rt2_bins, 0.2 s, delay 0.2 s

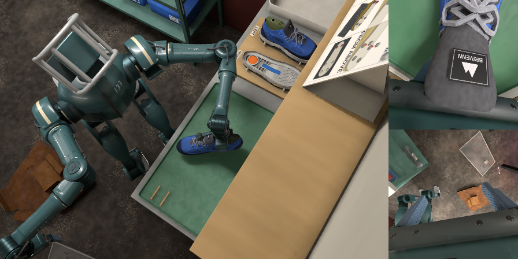R 430 -497 236, 0 0 -100, 0 -100 0, 110. L 465 276 95, 2 1 -100, -81 59 -1, 62. Base. Camera 864 58 1515, -34 10 -93, 58 80 -12

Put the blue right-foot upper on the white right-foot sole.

0 128 128 128 128 128 128 0 113 150 132 127 128 182 131 128 128 128
